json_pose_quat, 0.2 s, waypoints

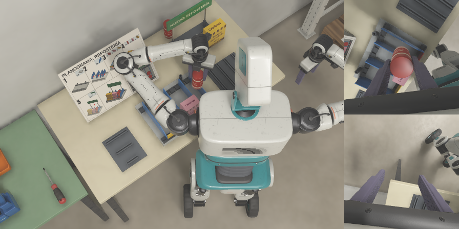R 349 -329 191, 0 0 -100, -63 77 0, 80. L 325 156 251, 1 0 -100, -28 -96 0, 49. Base. Camera -540 228 1852, 39 2 -92, 0 -100 -3
{"right": {"position": [0.349, -0.329, 0.191], "rotation": [0.001, 0.337, -0.941, 0.002], "gripper": 0.080}, "left": {"position": [0.325, 0.156, 0.251], "rotation": [0.002, -0.990, 0.143, -0.003], "gripper": 0.049}, "base": [0.000, 0.000, 0.000]}

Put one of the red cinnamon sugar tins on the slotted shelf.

{"left": {"position": [0.303, 0.141, 0.252], "rotation": [0.001, -0.954, 0.301, 0.001], "gripper": 0.040}}
